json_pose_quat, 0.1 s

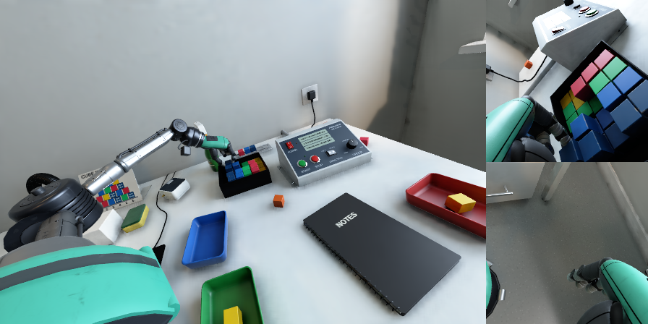R 168 -340 517, -33 0 -94, 94 0 -33, 96, tips 15 -12 123, 21 106 124, 4 106 125, -13 107 122, -28 104 102. L 529 588 810, 18 13 -98, -82 56 -7, 11, tips 15 -28 124, 15 -64 125, 7 -44 68, -10 -40 60, -21 -40 54. Base. Head 48 15. Camera 233 70 1116, 50 72 -48, 69 -67 -28
{"right": {"position": [0.168, -0.340, 0.517], "rotation": [0.121, -0.696, -0.698, 0.118], "gripper": 0.096, "thumb": [0.015, -0.012, 0.123], "index": [0.021, 0.106, 0.124], "middle": [0.004, 0.106, 0.125], "ring": [-0.013, 0.107, 0.122], "little": [-0.028, 0.104, 0.102]}, "left": {"position": [0.529, 0.588, 0.810], "rotation": [0.110, -0.468, 0.877, 0.018], "gripper": 0.011, "thumb": [0.015, -0.028, 0.124], "index": [0.015, -0.064, 0.125], "middle": [0.007, -0.044, 0.068], "ring": [-0.010, -0.040, 0.060], "little": [-0.021, -0.040, 0.054]}, "base": [0.000, 0.000, 0.000], "head": [0.836, 0.261]}

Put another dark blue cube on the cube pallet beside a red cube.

{"left": {"position": [0.532, 0.588, 0.836], "rotation": [0.109, -0.468, 0.877, 0.019], "gripper": 0.000, "thumb": [0.016, -0.041, 0.120], "index": [0.017, -0.052, 0.122], "middle": [0.007, -0.044, 0.065], "ring": [-0.010, -0.041, 0.057], "little": [-0.021, -0.041, 0.052]}, "head": [0.835, 0.264]}
